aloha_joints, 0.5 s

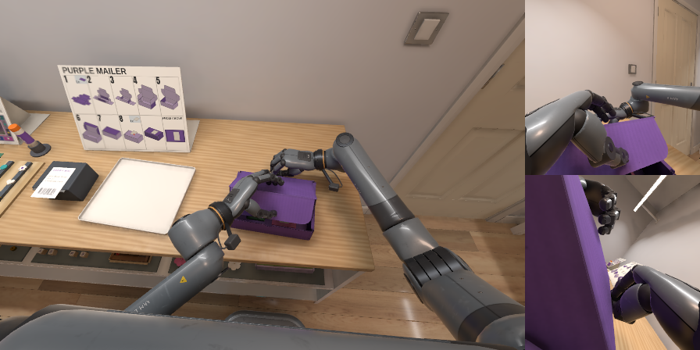R joints 27 21 -22 76 98 -66 -78, 564 -5 884, 4 57 -82, 6 82 57, 0, tips 16 47 121, 24 52 124, 6 50 124, -13 51 121. L joints -18 33 -42 130 -6 -18 59, 416 -2 984, 26 -74 -63, -88 8 -46, 62, tips 17 -7 124, 27 -86 124, 6 -86 125, -16 -86 121. Torso joints 733. Base. Camera 122 6 1479, 59 5 -81, 8 -100 0
[-0.307, 0.577, -0.730, 2.276, -0.106, -0.319, 1.023, 0.64, 0.017, -0.007, 0.124, 0.027, -0.086, 0.124, 0.006, -0.086, 0.125, -0.016, -0.086, 0.121, 0.470, 0.365, -0.391, 1.327, 1.708, -1.148, -1.356, 0.00, 0.016, 0.047, 0.121, 0.024, 0.052, 0.124, 0.006, 0.050, 0.124, -0.013, 0.051, 0.121, 0.733, 0.000, 0.000, 0.000]

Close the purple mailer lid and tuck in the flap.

[-0.301, 0.557, -0.730, 2.210, -0.105, -0.271, 1.007, 0.61, 0.015, -0.011, 0.123, 0.027, -0.086, 0.125, 0.006, -0.086, 0.125, -0.016, -0.086, 0.121, 0.471, 0.364, -0.390, 1.325, 1.708, -1.149, -1.357, 0.00, 0.023, 0.078, 0.102, 0.022, 0.032, 0.113, 0.006, 0.040, 0.118, -0.013, 0.051, 0.121, 0.733, 0.000, 0.000, 0.000]
